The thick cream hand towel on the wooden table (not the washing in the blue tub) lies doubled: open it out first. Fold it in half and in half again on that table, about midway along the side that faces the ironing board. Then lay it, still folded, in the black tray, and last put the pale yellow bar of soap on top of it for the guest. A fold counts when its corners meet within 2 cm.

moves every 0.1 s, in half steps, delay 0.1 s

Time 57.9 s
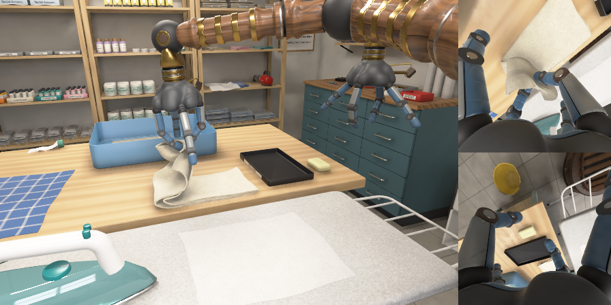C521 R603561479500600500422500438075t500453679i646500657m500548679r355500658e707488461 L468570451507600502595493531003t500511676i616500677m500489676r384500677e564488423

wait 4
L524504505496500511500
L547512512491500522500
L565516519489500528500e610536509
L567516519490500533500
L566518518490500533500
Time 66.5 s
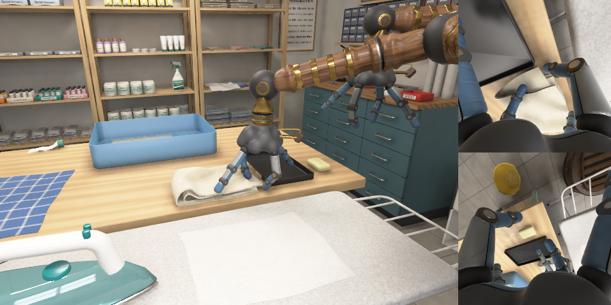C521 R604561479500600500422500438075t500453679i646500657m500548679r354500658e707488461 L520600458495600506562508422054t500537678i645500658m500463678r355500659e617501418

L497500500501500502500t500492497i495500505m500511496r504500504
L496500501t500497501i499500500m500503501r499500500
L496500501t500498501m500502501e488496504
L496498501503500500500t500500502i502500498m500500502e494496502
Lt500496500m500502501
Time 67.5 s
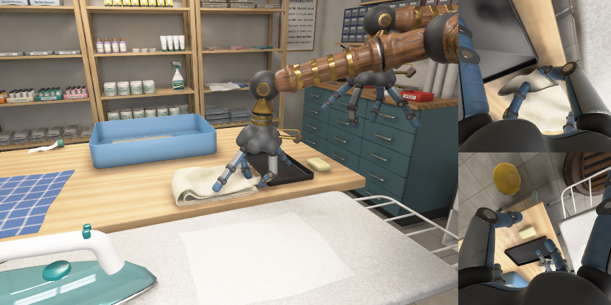C521 R604561479500600500422500438075t500453679i646500657m500548679r355500658e707488461 L518600460493599509561511422033t500527679i643500660m500474678r354500658e617501418

L496500501502500503500m500504500
L497498500502500503500t500496500m500503501
L497500500504500502500t500495500m500503501
L497500500504500502500m500504501
L497500500505500504500t500498499m500502499
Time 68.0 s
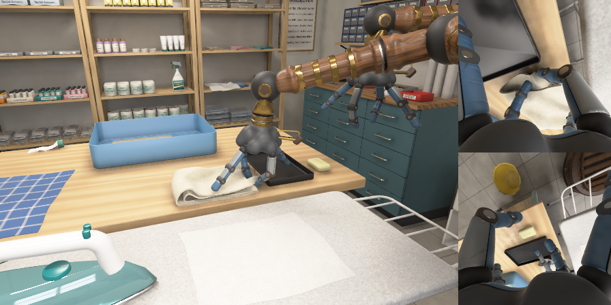C521 R604561479500600500422500438075t500453679i646500657m500548679r355500658e707488461 L517600461490599512561515422021t500520679i643500660m500480679r354500658e618501418

Lt500490495i500500499m500515492r503500502
Lt500483490i496500503m500524485r507500506
Li493500506m500523486r508500507
Lt500487492i493500505m500520487r508500506
Lt500487492i495500504m500521486r508500506
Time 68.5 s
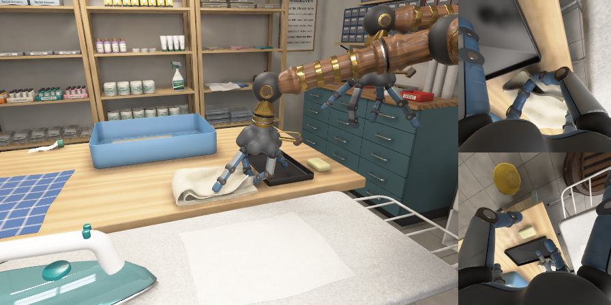C521 R604561479500600500422500438075t500453679i646500657m500548679r355500658e707488461 L517600461489598514561518423002t500512675i635500667m500490674r360500663e619501418

Li496500503r508500506
Lt500486491i494500504r508500505
Li496500502m500521485r508500505
Li498500501r506500504
Li498500501r507500504
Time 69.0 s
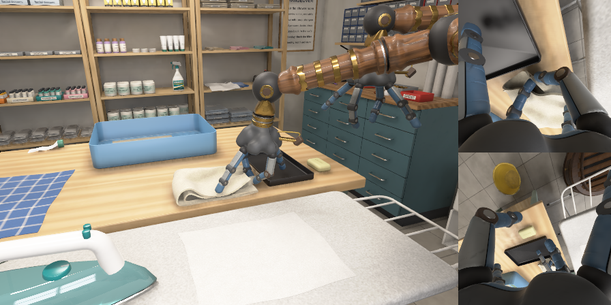C521 R604561479500600500422500438075t500453679i646500657m500548679r355500658e707488461 L517600461489598514561518423001t500512675i627500672m500491674r371500670e620501418

Li495500503r507500504
Lr505500503
Lr505500503
L499500498i498500501r505500503
Li498500501
Lr504500502
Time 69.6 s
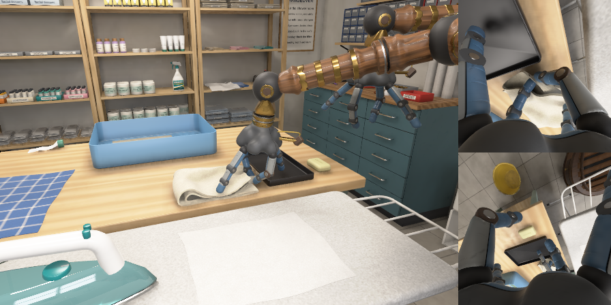C521 R604561479500600500422500438075t500453679i646500657m500548679r355500658e707488461 L517600461488598514561518423001t500512675i623500674m501491674r374500673e620501418

Li498500501
hold
L499498498500498497500r505500502
L493480498498492494500i499500500
L488458497494484492500r506500503
L484442495490478490500t500486491i499500500r506500503e457466513
L480432493488476487500i497500501r506500502
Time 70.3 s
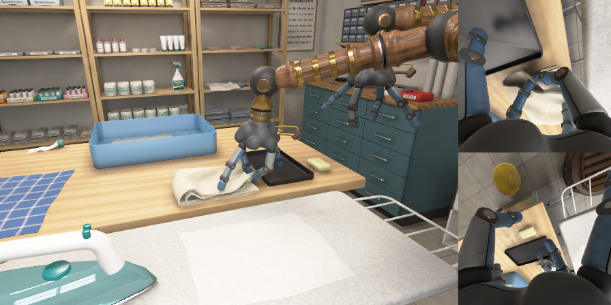C521 R604561479500600500422500438075t500453679i646500657m500548679r355500658e707488461 L516596461491599510566514426000t500512675i620500676m501492673r379500675e617499418

L476434491490474487500m499519487
L470440490493472490500i496500501m499519487
L465448487494470492500
L458454484496466495500e452482509
L451458482499466498500t500484490e453484508
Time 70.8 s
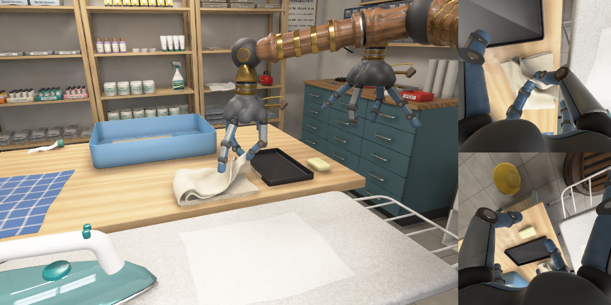C521 R604561479500600500422500438075t500453679i646500657m500548679r355500658e707488461 L509579459499600501584501446000t500512676i615500677m500492673r385500677e606490421

L449460479500466500500e453490508
L449460479500464500500e450492507
L449460479500464500500e452492506
L449460479500464500500m499520486e454494505
R498498497t500503500m500499500 L449462479500464500500e451494505
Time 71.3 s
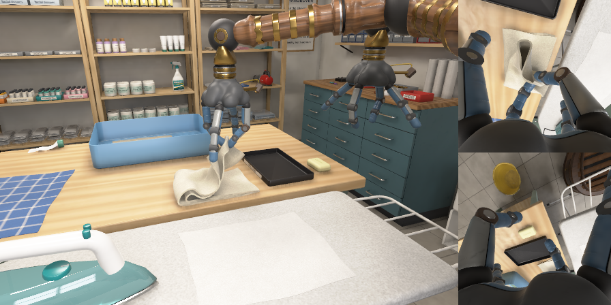C521 R604561479500600500422500438075t500453679i646500657m500548679r355500658e707488461 L495568454500600500597500477000t500512676i615500677m501492673r385500677e595485422

R484500492500492500500t500505500m500493500 L450466480500466500500e448496504
R466504485500482500500t500505500m500490500 L450470480500466500500e450498503
R450508480500474500500t500505500m500495500 L449480479501464502500e452506503
R437508477502470499500t500505500m500496500 L447490477501464502500e450508503
R431508475502466499500t500503499i499500500m500497499 L449496476500466500500
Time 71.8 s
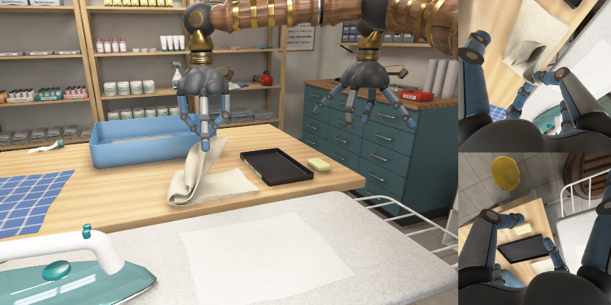C521 R597562476500600500430499429062t500458679i646500657m500540679r355500658e700489462 L481560449500600500599500512000t500512676i615500677m502492674r385500677e583484423

R428508474501464502500t500508497i495500504m500487496r504500504 L450498477500466500500
R429508473501464502500t500501500i501500500m499500500r499500500e429516499 L452500476501464502500
R431508472501466502500t500506499i498500502m500493498r503500502e426510496 L452498476501464502500
R429508473501466502500t500498502i503500498m500504503r499500498e427512493 L453498478501466502500
R429510473501464502500t500501500i500499500m500497500r499500499e430516490 L453498478500464500500
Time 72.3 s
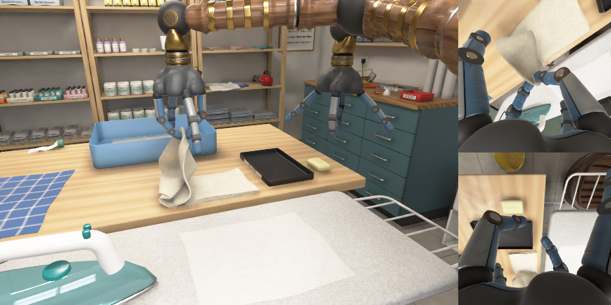C521 R577565470500600500458500409051t500464678i645500658m500535677r356500659e681492462 L467560443500600500589500545000t500512676i615500677m503492674r385500677e570486423

R431510475501464502500t500497501i502500499m500504502r497500497e426520488 L453498478500464500500
R431510475501464502500r497500497e426518486 L452498476501466502500
R432510474501466502500r495500496e428512482 L453500478501466502500
R433514475501470502500r495500496e431518479 L452504476501464502500
R433520478501472502500e427526477 L450512477501464502500
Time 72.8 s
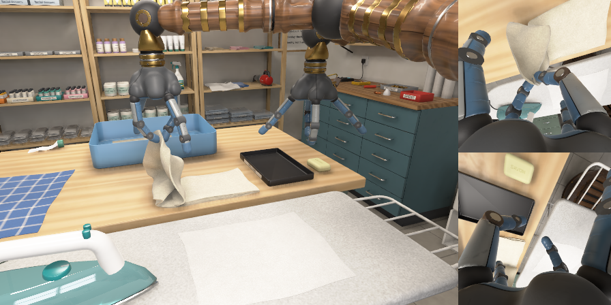C521 R556568463500600500491500400054t500463679i646500658m500536679r360500663e661495458 L453560438500600499568500573000t500512676i615500677m504492674r385500677e557488422

R434524480501474502500r496500496e428524474 L450520477501466502500
R434528480501478502500e427520470 L447530477501466502500
R434530480501478502500 L447534477501464502500
R431528479501476502500 L446534475501464502500
R433528481501478502500 L446534475501466502500e436526478
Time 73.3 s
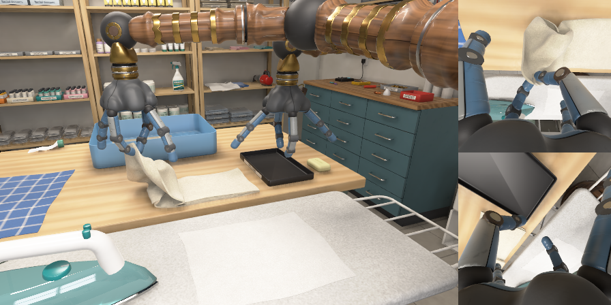C521 R537575458501600499516499401054t500463679i646500658m500537679r355500658e641501451 L438567432500600500539500592000t500512676i615500677m505492673r385500677e542494418

R434526480501478502500 L447532477501466502500
R439526479502478503500 L450532477501466502500
R450522483502482503500e441516455 L460528480501472502500
R464516489501488502500 L471518485501480502500
R482506493501494502500 L487508492501490502500
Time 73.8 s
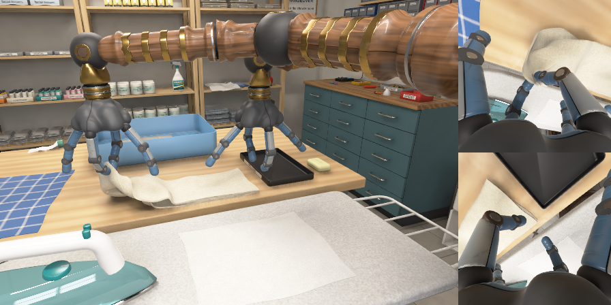C521 R519583453501600499537499407054t500463679i646500658m500537679r354500657e622506438 L423577426500600499508501600000t500512676i615500677m505492673r385500677e527500413

R498500497
hold
R504498499
hold
hold
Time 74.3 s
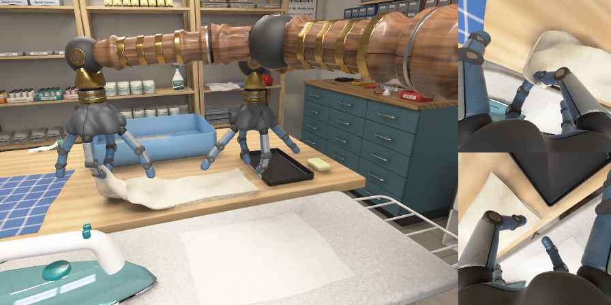C521 R516585452500600500539500408054t500463679i646500658m500537679r354500657e619507436 L421578425500600500504500600000t500512676i615500677m505492673r385500677e525501412

L503496498500498500500
R502498499
R502498499
hold
L503498498
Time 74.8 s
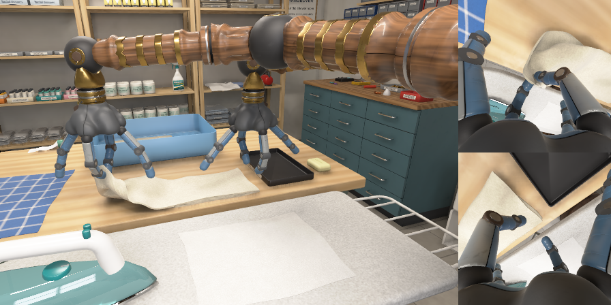C521 R515585452500600500539500408054t500463679i646500658m500537679r354500657e619507436 L421578425500600500503500600000t500512676i615500677m505492673r385500677e525501412

hold
hold
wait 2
R494516495500496500500
R486536491498494501500
R484540489
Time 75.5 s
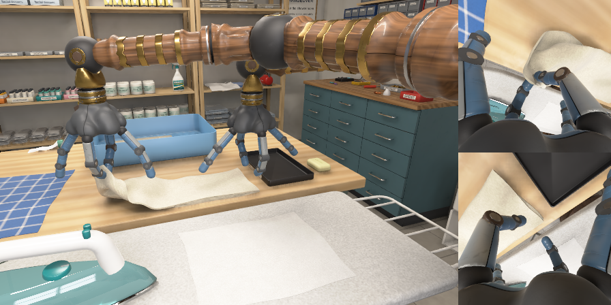C521 R514588452500600499541499409054t500463679i646500658m500537679r354500657e618508435 L421578425500600500503500600000t500512676i615500677m505492673r385500677e525501412

R490534493500498500500
R496530495500498500500
R502526499
R503526498
R503526498t500502500m500498500
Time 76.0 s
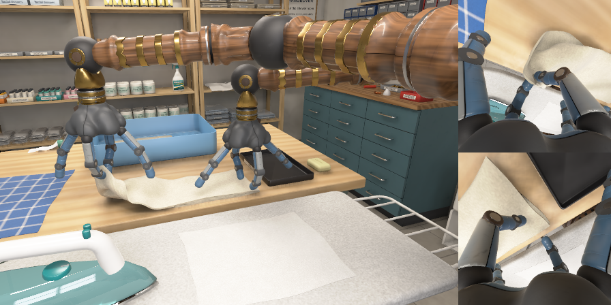C521 R511597451501600498543498410054t500463679i646500658m500537679r354500657e614515430 L421579425500600500503500600000t500512676i615500677m505492673r385500677e525501412

R503514498t500503499i499500501m500495498r501500501
R504502499t500502500i500499500m500498500r499500500
R504498499t500502500i499500500m500496499r500500501
Rt500508497i496500504m500489496r506500505
R503498500t500503501i501500499m500497501r501500500
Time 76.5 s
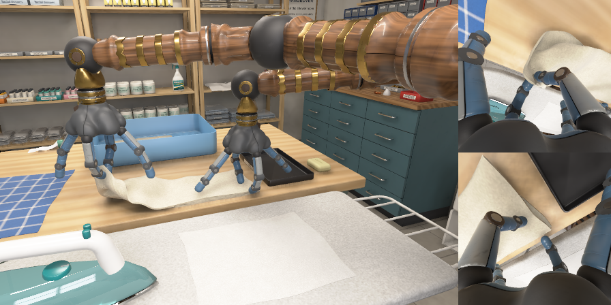C521 R511600451500600499543499410048t500466678i645500658m500533678r354500658e613517429 L421579425500600500503500600000t500512676i615500677m505492673r385500677e525501412

Rt500503501m500498501
Rt500501502m500500503
R503498500499500498500t500503501m500497501
Rt500504500m500495500
R503500500t500505500m500494499
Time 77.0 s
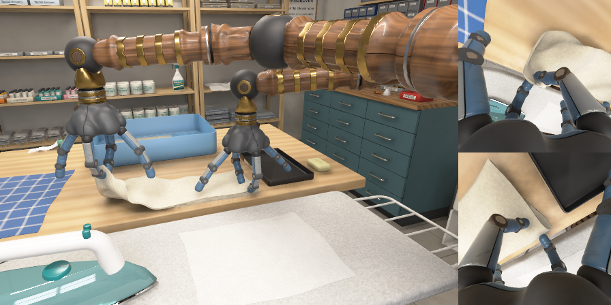C521 R511600452501600498543498410036t500472679i646500657m500528679r355500657e612517428 L421578425500600500503500600000t500512676i615500677m505492673r385500677e525501412

Rt500505500m500495500
Rt500505500m500495500
R503500498t500505500m500495500
Rt500506497i498500502m500490495r500500501
R503500498497500500500t500514492i493500506m500479488r503500503
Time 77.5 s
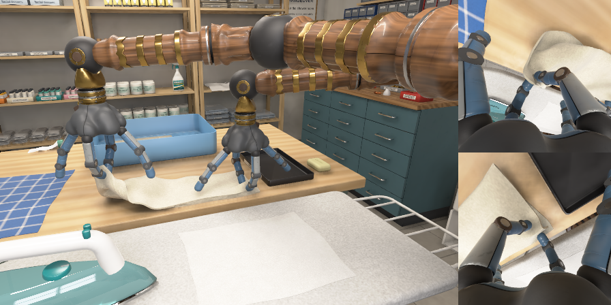C521 R511600453501600498542498409022t500479679i646500657m500521679r354500657e611517427 L421579425500600500503500600000t500512676i615500677m505492673r385500677e525501412

Rt500521487m500470480r507500506
R504498499t500517490i492500506m500476484r507500506
Ri492500506m500482488r508500506
Ri492500506r508500506
Ri492500505r508500506
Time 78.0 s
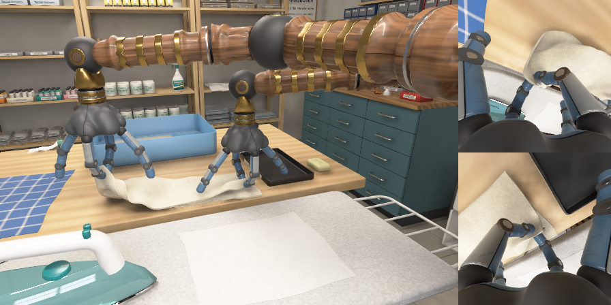C521 R510600453501600497542497410002t500487674i636500666m500509672r362500664e610517426 L421579425500600500503500600000t500512676i615500677m505492673r385500677e525501412

Ri492500505r508500505
Ri492500505r508500505
Ri492500505r508500505
Ri491500505r508500505
Ri493500504r509500505
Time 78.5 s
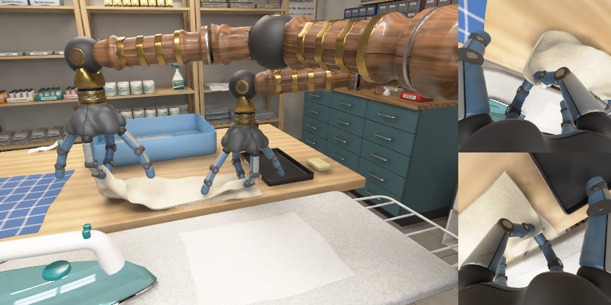C521 R510600453501600497542497410002t500487674i624500673m500509672r374500672e610517426 L421579425500600500503500600000t500512676i615500677m505492673r385500677e525501412

Ri495500502
Ri496500502
Rr503500501
Ri498500501r503500501
R508496497r503500501
hold
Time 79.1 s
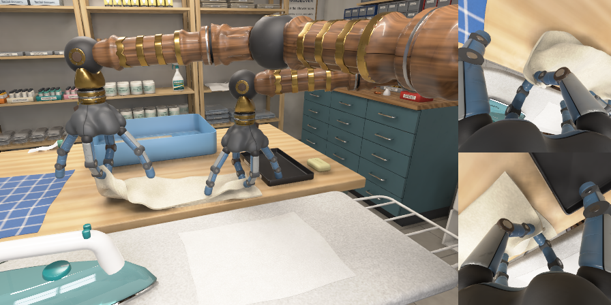C521 R510600453501600497542497410002t500487674i616500677m500509672r383500677e610517426 L421579425500600500503500600000t500512676i615500677m505492673r385500677e525501412

hold
hold
Le487488492
Re488498487 Le487470492
Le484466489
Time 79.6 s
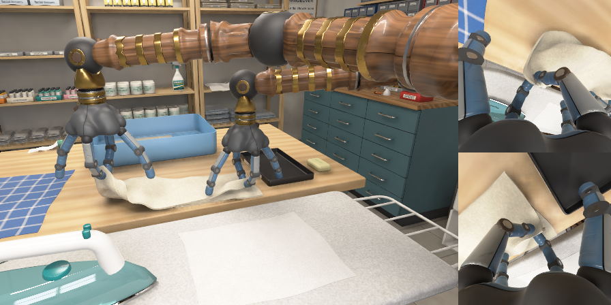C521 R511600453501600497542497409002t500487674i616500677m500509673r384500677e611517427 L421579425500600500503500600000t500512676i615500677m505492673r385500677e525500412

Le483466488
Le482468486
Le481468485
Le480468483
R504492499 L499492498e478474481
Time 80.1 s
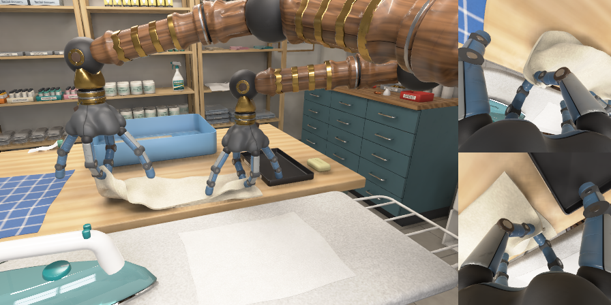C521 R511600453501600497542497410002t500487674i616500677m500509672r384500677e611516427 L421579425500600500503500600000t500512676i615500677m505492673r385500677e523488409

R505474506501502502500 L490478500500494500500e475490481
R505450514503506500500 L481466502500488500500e468504481
R504430522503508500500 L473454501500486500500e462508476
R504420522503510500500 L470444497500486500500e459504473
R506412515503508500500 L476432491500488500500e464492472
